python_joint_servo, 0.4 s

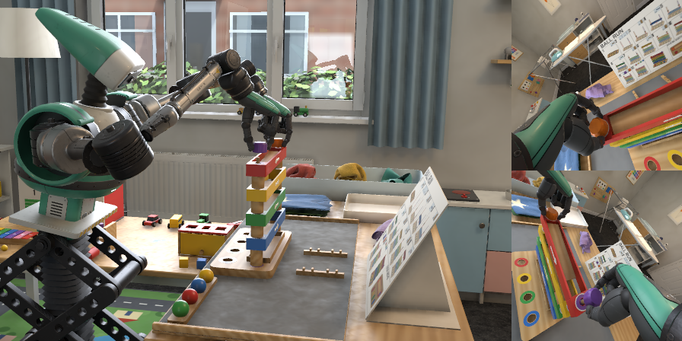R joints 104 42 -61 102 82 -87 24, 526 -95 335, 0 0 -100, 82 57 0, 18, tips 15 23 125, 15 68 126, 7 45 63, -10 43 56, -22 42 51. L joints 132 56 -99 111 80 -81 61, 536 184 304, 0 0 -100, -100 -9 0, 16, tips 9 -25 124, 24 -66 125, 7 -45 70, -10 -42 62, -21 -41 56. Torso joints 186. Base. Camera 731 -1541 549, -14 97 -19, 99 15 1
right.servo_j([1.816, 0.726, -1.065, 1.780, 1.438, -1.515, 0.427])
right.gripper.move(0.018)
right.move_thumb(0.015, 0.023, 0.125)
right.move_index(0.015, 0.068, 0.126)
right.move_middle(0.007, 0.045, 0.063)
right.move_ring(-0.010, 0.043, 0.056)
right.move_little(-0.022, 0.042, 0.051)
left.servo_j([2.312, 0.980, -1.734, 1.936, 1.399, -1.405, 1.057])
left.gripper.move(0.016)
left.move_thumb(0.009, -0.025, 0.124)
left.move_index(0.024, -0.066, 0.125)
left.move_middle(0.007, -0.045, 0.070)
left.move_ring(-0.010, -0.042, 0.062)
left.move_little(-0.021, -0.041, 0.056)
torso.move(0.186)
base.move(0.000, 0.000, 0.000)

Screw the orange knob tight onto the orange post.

right.servo_j([1.817, 0.721, -1.067, 1.776, 1.437, -1.516, 0.426])
right.gripper.move(0.001)
right.move_thumb(0.015, 0.033, 0.122)
right.move_index(0.017, 0.058, 0.123)
left.servo_j([2.309, 0.982, -1.734, 1.933, 1.400, -1.401, 1.049])
left.gripper.move(0.000)
left.move_thumb(0.000, -0.038, 0.123)
left.move_index(0.029, -0.055, 0.123)
left.move_middle(0.007, -0.045, 0.069)
